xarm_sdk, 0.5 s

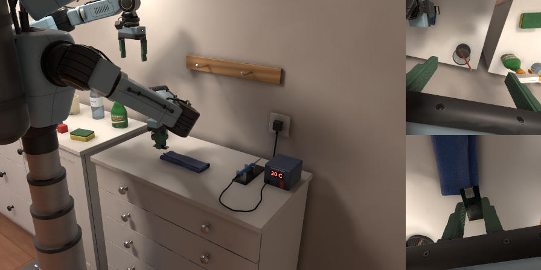R 425 -127 68, 1 0 -100, -98 -18 -1, 27. L 484 64 390, 0 0 -100, 0 100 0, 110. Camera -545 -1043 673, 74 54 -39, 59 -81 1
right.set_servo_cartesian([424.9, -126.6, 67.7, -179.4, 0.0, -79.9])
right.set_gripper_position(210)
left.set_servo_cartesian([484.4, 63.6, 389.8, -180.0, 0.0, -179.9])
left.set_gripper_position(850)

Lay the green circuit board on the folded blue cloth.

right.set_servo_cartesian([450.7, -223.7, 62.0, -179.4, -0.3, -90.1])
right.set_gripper_position(183)
left.set_servo_cartesian([484.4, 63.4, 389.8, -180.0, 0.0, -179.9])
